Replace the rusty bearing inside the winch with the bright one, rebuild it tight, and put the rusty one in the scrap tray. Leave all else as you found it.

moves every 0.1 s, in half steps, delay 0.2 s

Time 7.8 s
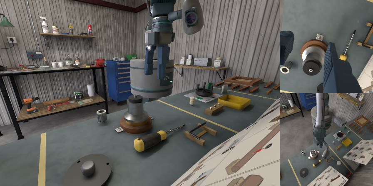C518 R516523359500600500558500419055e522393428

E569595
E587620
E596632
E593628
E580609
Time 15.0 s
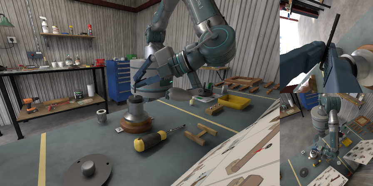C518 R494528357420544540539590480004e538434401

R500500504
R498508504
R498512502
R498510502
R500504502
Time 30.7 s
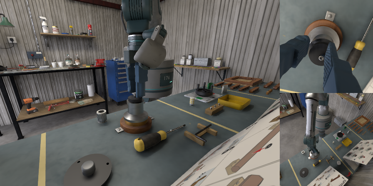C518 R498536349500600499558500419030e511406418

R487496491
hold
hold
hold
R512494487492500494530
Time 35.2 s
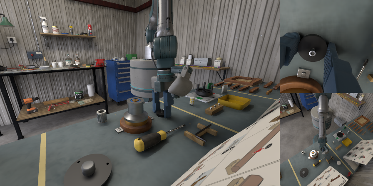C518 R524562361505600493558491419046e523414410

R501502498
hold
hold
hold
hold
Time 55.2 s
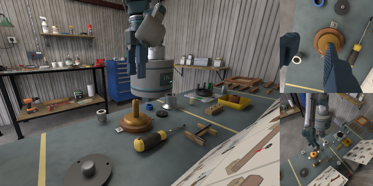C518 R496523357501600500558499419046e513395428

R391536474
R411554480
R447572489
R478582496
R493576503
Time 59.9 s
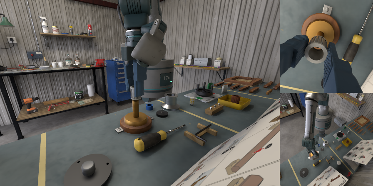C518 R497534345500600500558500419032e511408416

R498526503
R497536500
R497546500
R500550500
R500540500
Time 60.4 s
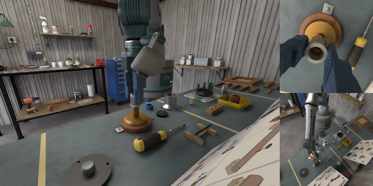C518 R497542345500600501558500419032e510412413

R500524500
hold
R500500500497498500514
hold
R500496500500500500500
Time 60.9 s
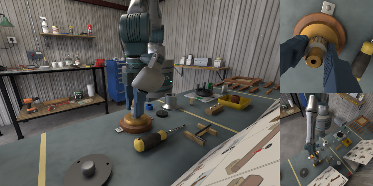C518 R497551344500600501558500419032e509418409

R502496501
hold
hold
hold
hold
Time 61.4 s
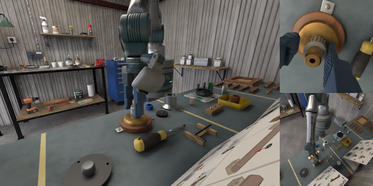C518 R497551344500600500558500419046e510418409

hold
R500474503
R503452507
R511434523
R520434544
R531462569
R541500591
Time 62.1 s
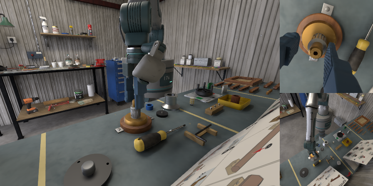C518 R498543346500600500558500419046e511412413

R545520599
R541524596
R535538582
R524554562
R513558537
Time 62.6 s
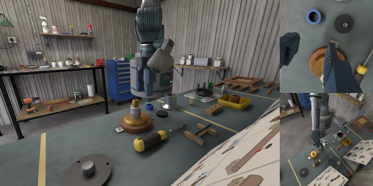C518 R508542368500600500558500419046e516399423

R504546515
R501526506
R500506503
hold
hold
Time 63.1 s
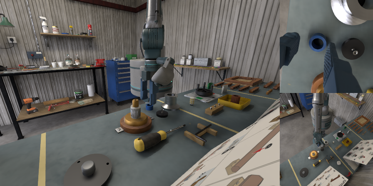C518 R511555376500600500559500419046e517405418

R502512501
R504528498
R506534499
R503528502499500502460
R498514506499500502460
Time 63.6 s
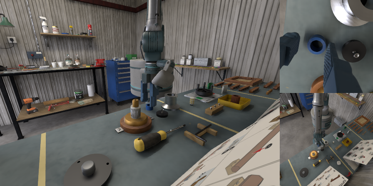C518 R512558376500600500558500419046e517407416

R496502509498500499460
R495496506498500499490
R498496503500500500490
R500498503500500500490
hold
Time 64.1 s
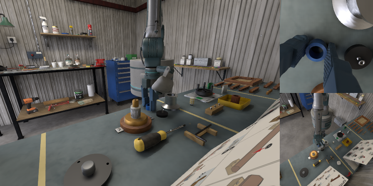C518 R511562377500600500559500419032e516410414

hold
hold
R500470500
R498438499
R498408499
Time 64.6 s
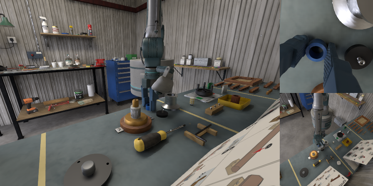C518 R511562377500600500559500419032e516410414

R497392493
R488396469
R475412443
R458438418
R448460404
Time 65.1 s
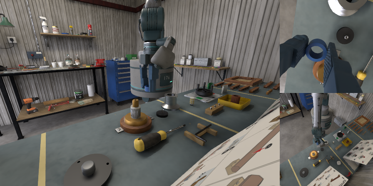C518 R509537372500600499559499419032e517395426

R449486399
R455504408
R472524443
R488536479
R498526499
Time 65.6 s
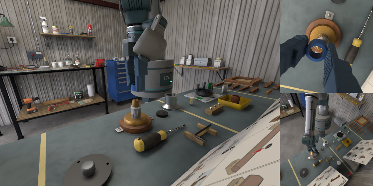C518 R497532346501600501559500419032e512404419

hold
hold
hold
R503506502
R505514504
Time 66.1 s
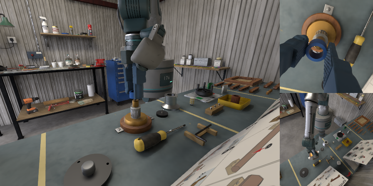C518 R496536345500600500559500419032e510408416

R506520502
R504520501
R503522502
R502522504
R502514504
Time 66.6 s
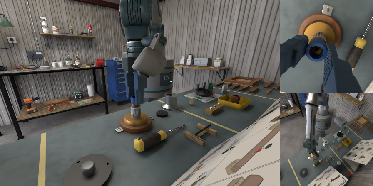C518 R497541345500600500558500419032e511411414

hold
hold
R502496504500500500515
R502496504500500500514
hold
hold
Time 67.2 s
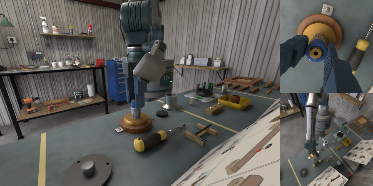C518 R497544345500600500559500419032e510413412

R500492503500500500527
R502470501
R509448501
R534444522
R559458548
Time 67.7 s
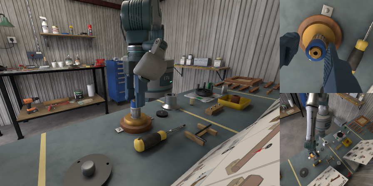C518 R498542345500600500559500419049e511412413

R580482567
R590502577
R596508582
R599508584
R598512586
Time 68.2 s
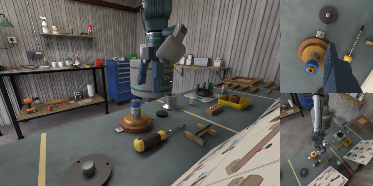C518 R514534357500600500559500419073e520399422

R590522580
R560536553
R527544527
R507530510
R502508504
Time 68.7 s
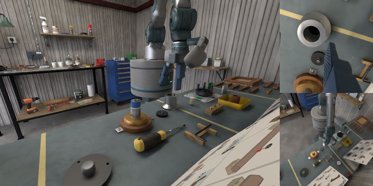C518 R538540377499600499559500419073e533394427

hold
hold
R499512502
R496528502
R496534502
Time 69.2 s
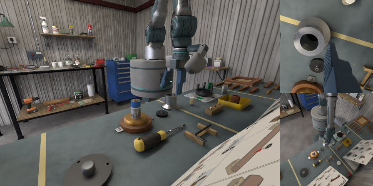C518 R539544378500600500559500419073e534397425

R496528505500500500460
R499514509500500500460
R497504510498500499460
R497498508
R498498506500500500460
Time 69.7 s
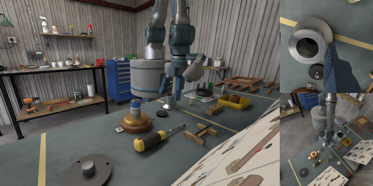C518 R538552379500600500559500419073e534401420

R500498503500500500490
R500498503500500500490
R500498503500500500490
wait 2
R500468503
R499436502
R496402499
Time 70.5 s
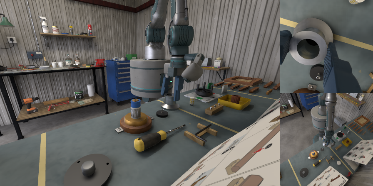C518 R538552379500600500559500419058e534401420

R489384495
R464392472
R435418446
R417452423
R410474416
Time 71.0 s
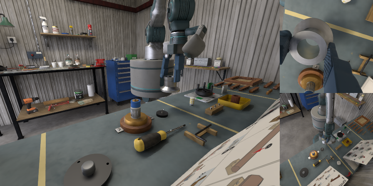C518 R536531378500600500559499419058e530388435

R410482416
R412478417
R413480422498500503500
R418490429
R446520451
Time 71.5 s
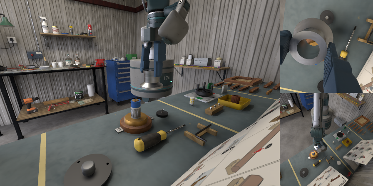C518 R511520354501600501559500419058e519395427

R474548474
R495548494
R503532502
R503524502
R500530503
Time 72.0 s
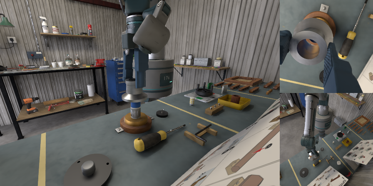C518 R498528342500600500559500419058e512405418

R502548501
R503556502
R505548504
R504528505
R502510504
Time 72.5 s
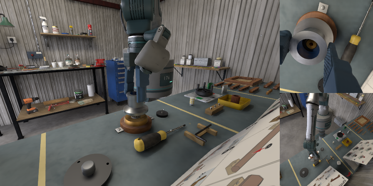C518 R499540342500600500559500419058e512412413

R502502504500500500515
hold
hold
R500496503
hold
